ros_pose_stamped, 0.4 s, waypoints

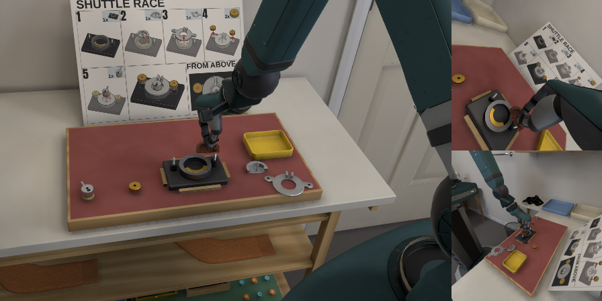R 595 -27 111, 0 -2 -100, 100 -5 0, 0, tips 16 38 124, 17 52 126, 7 45 65. Base. Camera -46 398 689, 63 -47 -62, -53 -84 9
pose: {position: {x: 0.5945, y: -0.0272, z: 0.1108}, orientation: {x: 0.725, y: 0.689, z: -0.008, w: 0.006}}
gripper: {position: 0.0000}
thumb: {thumb_x: 0.0156, thumb_y: 0.0379, thumb_z: 0.1240}
index: {index_x: 0.0169, index_y: 0.0520, index_z: 0.1258}
middle: {middle_x: 0.0068, middle_y: 0.0447, middle_z: 0.0651}
base: {forward: 0.0000, left: 0.0000, turn_left: 0.000}

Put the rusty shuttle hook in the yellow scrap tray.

pose: {position: {x: 0.5960, y: -0.1097, z: 0.1105}, orientation: {x: 0.775, y: 0.632, z: -0.008, w: 0.005}}
thumb: {thumb_x: 0.0180, thumb_y: 0.0623, thumb_z: 0.1141}
index: {index_x: 0.0211, index_y: 0.0272, index_z: 0.1134}
middle: {middle_x: 0.0068, middle_y: 0.0447, middle_z: 0.0630}
base: {forward: 0.0001, left: 0.0000, turn_left: 0.000}
